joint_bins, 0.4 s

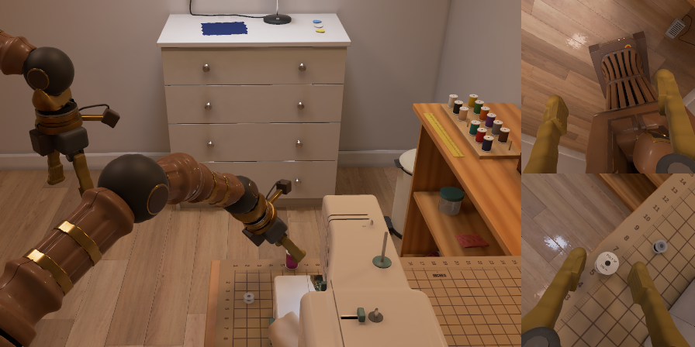R joints 113 -9 7 59 -40 -26 55, 710 -148 60, 56 -12 -82, -22 -98 0, 50. L joints 158 8 49 104 -24 -68 55, 357 35 282, 0 0 -100, 0 -100 0, 100. Torso joints 274. Camera 8 -739 777, 62 60 -51, 69 -72 0

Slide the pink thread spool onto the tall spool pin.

123 128 127 123 128 128 128 128 128 128 128 128 128 128 128 255 128
